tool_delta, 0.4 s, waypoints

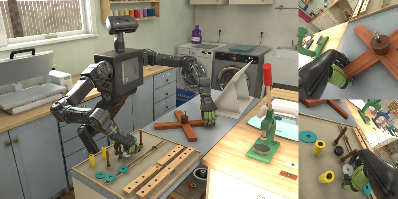R -110 643 974, 0 100 0, 100 0 7, 20, tips 17 23 107, 17 69 108, 6 45 64, -10 42 58, -22 41 52. L 298 642 1296, 0 100 0, -11 0 99, 39, tips 15 -19 125, 21 -72 126, 4 -73 124, -12 -72 122, -28 -70 109. Base. Camera 663, -1 36 93, 100 2 0

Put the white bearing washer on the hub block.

R503504409500500500485t500503499i501495498m500500500r500499501l501499501 L500500500500500500485t502481496i500512498m500501500r500504499l500500500
